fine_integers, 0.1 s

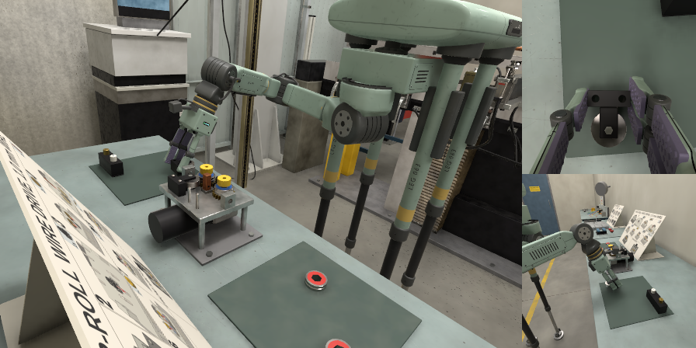R 624 -243 47, 46 -1 -89, -2 -100 0, 41. Base. Camera 958 459 390, -60 -68 -43, -77 63 9
62411,-24283,4747,30494,-248,7461,4144,0,0,0

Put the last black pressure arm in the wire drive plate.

62514,-23783,8247,30496,-248,7478,2856,-12,10,1
